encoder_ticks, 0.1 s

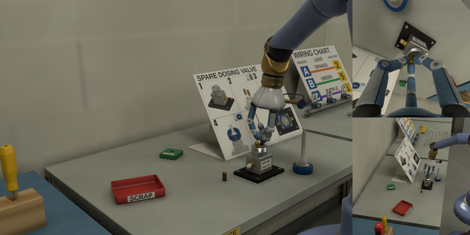R joints 50 9 7 111 7 53 -117, 378 -269 111, 16 1 -99, 35 93 6, 6, tips 0 -12 146, 11 6 146, -8 4 146. Torso joints 456. Camera 57 733 443, 50 -83 -25, -86 -51 -4
2619,2155,2123,3315,2128,2652,720,6,0,-12,146,11,6,146,-8,4,146,456

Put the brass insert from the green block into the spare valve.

2619,2160,2123,3321,2128,2641,719,0,1,0,140,-1,-4,138,1,-2,141,456
